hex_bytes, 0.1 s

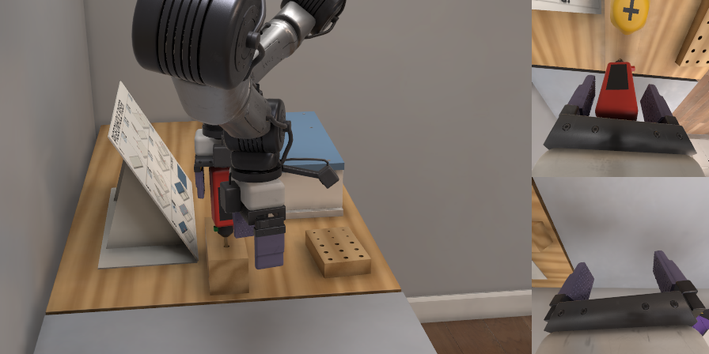R -17 480 1000, 0 100 0, 31 0 -95, 94. L -79 512 1291, 0 100 1, 100 0 3, 72. Base. Camera 1477, 0 36 93, 100 1 0

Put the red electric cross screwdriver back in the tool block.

8008008008008008000008087F97298008008003C6800800800
